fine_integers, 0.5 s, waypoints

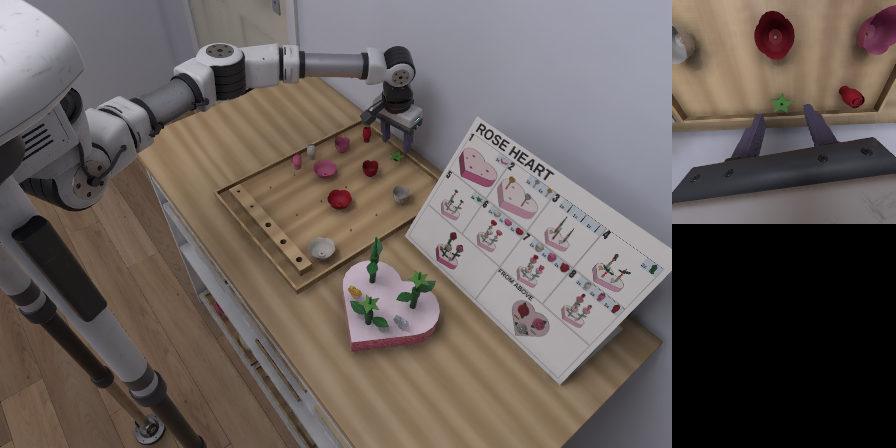R 879 -256 63, 13 -2 -99, 16 99 0, 54. Base. Camera 3 -637 858, 55 35 -76, 54 -84 0
87881,-25561,6274,2427,30036,-188,5393,0,0,0

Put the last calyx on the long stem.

88194,-25764,2256,2517,29851,-214,5394,-27,-14,0
